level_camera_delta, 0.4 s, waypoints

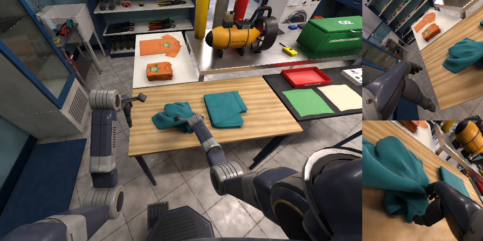R 69 781 540, 0 100 1, 18 -1 98, 59, tips 15 10 125, 22 84 125, 4 85 125, -12 85 122, -28 87 109. L -237 519 425, 0 100 0, 22 0 -98, 96, tips 15 12 123, 21 -106 124, 4 -106 125, -13 -107 122, -28 -104 102. Base. Camera 1603, -1 80 60, 100 1 0

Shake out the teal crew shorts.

R501499499499500500501t500500500i499501500m499500501r500500500l500500500 L500500501500500500500 B500500500
